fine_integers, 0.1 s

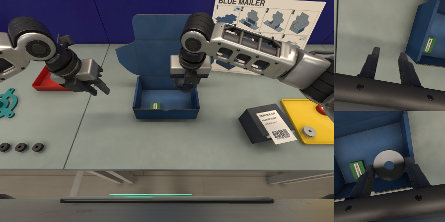R 460 -65 132, 22 0 -98, 0 -100 0, 55. L 416 219 146, 21 -17 -96, -1 -99 17, 35. Base. Head 0 57. Camera 110 0 503, 54 0 -84, 0 -100 0
45971,-6482,13207,31203,13,3427,5505,41607,21913,14640,29517,157,3167,3500,0,0,0,12,10006

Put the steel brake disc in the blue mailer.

46959,-585,12906,31237,45,3495,4519,41598,21920,14642,29503,154,3168,3500,1,1,0,9,10005
